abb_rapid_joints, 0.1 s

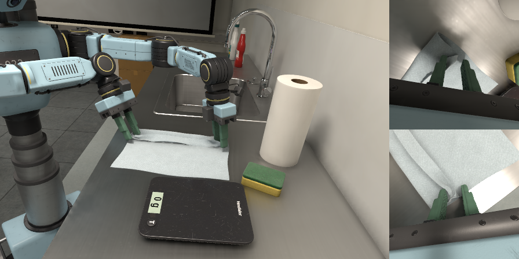R joints 92 -13 -92 83 -119 83 81, 426 194 932, 50 15 -85, 30 -95 1, 27. L joints 92 40 -86 57 83 -84 88, 620 376 935, 20 4 -98, 93 -33 18, 27. Torso joints 209. Camera 1020 -154 1332, -61 63 -48, 69 72 8
T_ROB_R: MoveAbsJ [92.1,-13.3,-91.6,83.4,-119.2,83.3,81.3], vmax, fine, tool0;
T_ROB_R: g_MoveTo 27.1;
T_ROB_L: MoveAbsJ [91.5,40.3,-86.4,57.1,82.9,-83.9,88.0], vmax, fine, tool0;
T_ROB_L: g_MoveTo 27.3;
Set_torso [208.7];

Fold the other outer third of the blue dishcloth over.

T_ROB_R: MoveAbsJ [92.6,-9.0,-91.0,87.5,-118.7,83.6,80.9], vmax, fine, tool0;
T_ROB_L: MoveAbsJ [91.9,33.7,-85.9,46.2,82.7,-83.8,83.6], vmax, fine, tool0;
